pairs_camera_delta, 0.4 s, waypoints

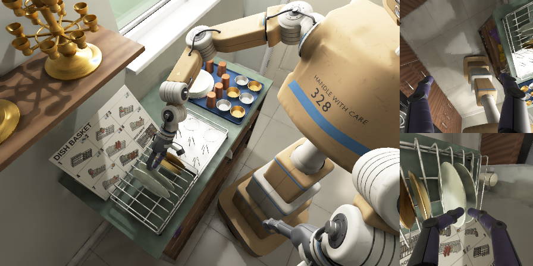R -176 128 857, -39 81 44, -44 26 -86, 5, tips 0 -12 144, 0 10 144. L 184 246 449, 0 53 85, -55 -71 44, 126, tips 0 75 146, 0 -74 147. Base. Camera 1848, 1 -53 -85

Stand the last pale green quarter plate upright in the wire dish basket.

R: position x=+24 y=-54 z=-20 rotation rx=+3.5 ry=-1.2 rz=-3.1 grip=+11 thumb thumb_x=+0 thumb_y=-4 thumb_z=+1 index index_x=+0 index_y=+6 index_z=+2 | L: position x=+0 y=+0 z=+0 rotation rx=+0.0 ry=-0.1 rz=+0.0 | base forward=+0 left=+0 turn_left=+0.0
